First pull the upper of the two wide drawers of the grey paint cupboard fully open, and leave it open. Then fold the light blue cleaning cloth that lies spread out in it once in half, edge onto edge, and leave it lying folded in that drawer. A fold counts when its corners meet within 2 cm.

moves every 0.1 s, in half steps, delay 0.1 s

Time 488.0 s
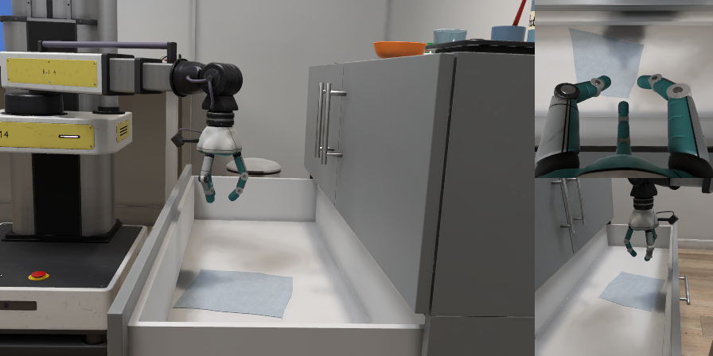C510 R475564541500600500545500589045t500470647i526515647m473515647e453502554

R510500488500504500500t500504500i497498500m504498500
R524500474500510500500t500505500i496498500m505498500
R537500455500514500500t500505500i496498500m505498500
R547500443500518500500t500501500i499499500m502499500
R561500425500524500500t500506498i492496497m508495497
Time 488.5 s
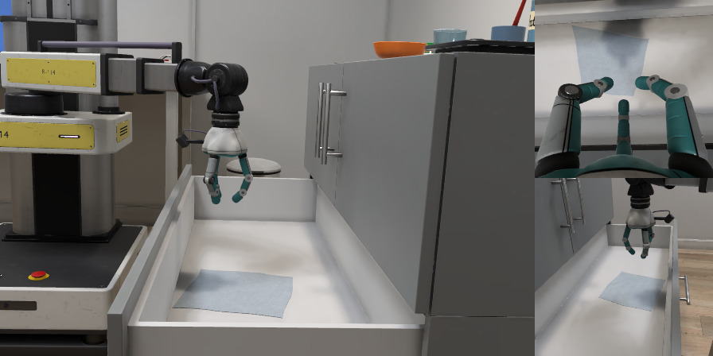C510 R480564535500600500552500586035t500475647i523513647m478513647e461502546

R570500411500528500500t500501500i499499500m501499500
R572500399500528500500t500502499i497498499m503498499
R568500401500528498500t500498501i502501501m497502501
R558500411500526498500
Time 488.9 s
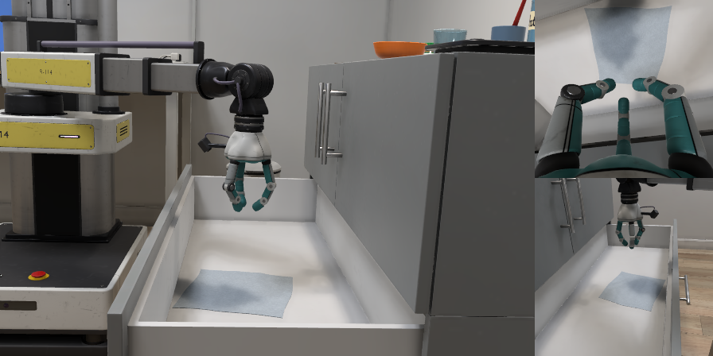C510 R494564516499600500567500574029t500478646i520511646m481511646e476502528

R547500425498522500500
R533500441498516500500
R523500458500512500500
R512500478
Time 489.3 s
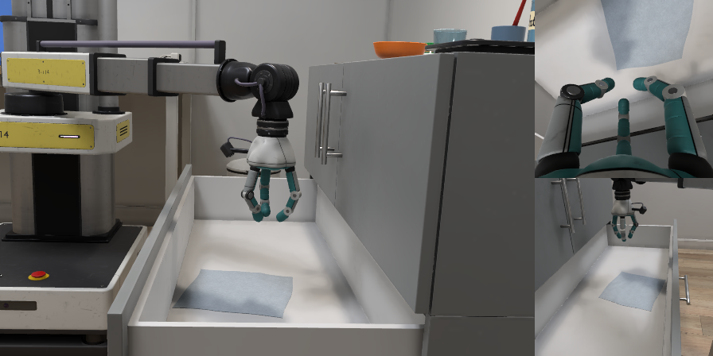C510 R503564502500600500577500564032t500476647i521512646m479512646e484502516

hold
hold
hold
R494500494
